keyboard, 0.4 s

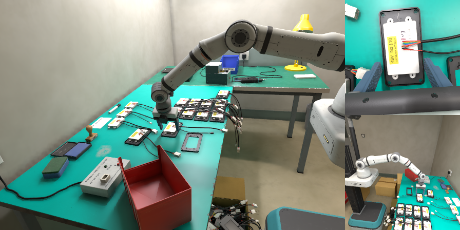R -54 509 921, 10 94 32, 95 0 -30, 74. Camera 541, -3 43 90, 100 8 0

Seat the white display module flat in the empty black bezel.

> f6
